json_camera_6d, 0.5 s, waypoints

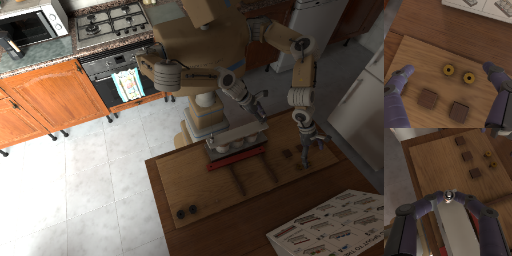R 322 -55 963, 69 42 59, -2 82 -56, 12, tips 0 -13 146, 0 15 146. L 532 122 937, 43 78 46, -72 60 -35, 109, tips 0 64 146, 0 -62 147. Base. Camera 963, -7 -57 -82
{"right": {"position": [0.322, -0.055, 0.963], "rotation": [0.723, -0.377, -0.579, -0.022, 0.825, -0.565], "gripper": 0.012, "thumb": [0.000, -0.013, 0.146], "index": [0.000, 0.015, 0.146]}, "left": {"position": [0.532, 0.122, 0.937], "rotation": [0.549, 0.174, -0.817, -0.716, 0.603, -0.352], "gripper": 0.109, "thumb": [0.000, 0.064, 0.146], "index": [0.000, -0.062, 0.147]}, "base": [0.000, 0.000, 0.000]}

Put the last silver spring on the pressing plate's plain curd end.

{"right": {"position": [0.324, -0.037, 0.988], "rotation": [0.722, -0.379, -0.579, -0.022, 0.824, -0.566], "gripper": 0.000, "thumb": [0.000, -0.004, 0.142], "index": [0.000, 0.000, 0.140]}, "left": {"position": [0.531, 0.122, 0.937], "rotation": [0.549, 0.174, -0.818, -0.716, 0.603, -0.352], "gripper": 0.109, "thumb": [0.000, 0.064, 0.146], "index": [0.000, -0.063, 0.147]}, "base": [0.000, 0.000, 0.000]}
